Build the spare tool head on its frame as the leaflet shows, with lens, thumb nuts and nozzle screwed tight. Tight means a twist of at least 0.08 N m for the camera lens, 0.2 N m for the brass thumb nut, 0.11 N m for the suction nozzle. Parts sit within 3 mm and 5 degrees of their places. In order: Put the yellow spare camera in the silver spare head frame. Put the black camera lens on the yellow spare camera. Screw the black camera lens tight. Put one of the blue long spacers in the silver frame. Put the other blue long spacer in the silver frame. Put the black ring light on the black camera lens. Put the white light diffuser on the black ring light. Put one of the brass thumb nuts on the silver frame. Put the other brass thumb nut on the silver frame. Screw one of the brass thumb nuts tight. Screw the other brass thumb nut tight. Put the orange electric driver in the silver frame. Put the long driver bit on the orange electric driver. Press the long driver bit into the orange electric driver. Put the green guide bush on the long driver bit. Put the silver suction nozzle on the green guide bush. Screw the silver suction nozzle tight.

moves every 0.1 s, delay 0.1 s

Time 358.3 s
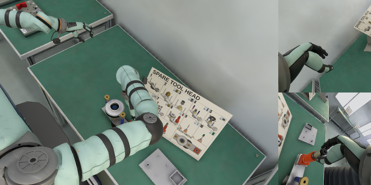C556 R516716357500600500532500405031t513518605i520561606m506561606e520647312 L457690446543589511421544457034t513484605i520438606m505438605e346655427

hold
Rt499502500i500498500m500498500
Rt499507500i500494500m500494500
R500498498m500493500
Rt500506499i500494499m500493499
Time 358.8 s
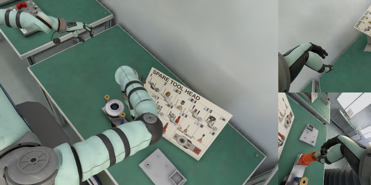C556 R516716357500600500533500406025t512521605i520558606m506558606e520647312 L457690447543589511421544457034t513484605i520438606m505438605e346655427

Rt500500499
Rt501507498m499497498
Rt501512497i500497499m499496498
Rt501515496i499496499m499495498
Rt501514497i499495499m500495498
R500498499500507500500
R500498498500519500500t501512497m500494498
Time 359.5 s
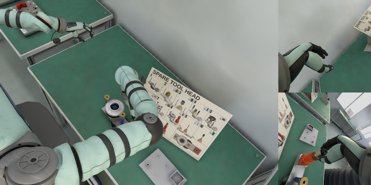C556 R516716357500600500532500405020t512523604i520556605m505555605e520647312 L457690447543589511421544457034t513484605i520438606m505438605e346655427

R499499498500531500500
R499499498500542500500
R500499498501550500500
R500499498501553500500
R500499498500554501500
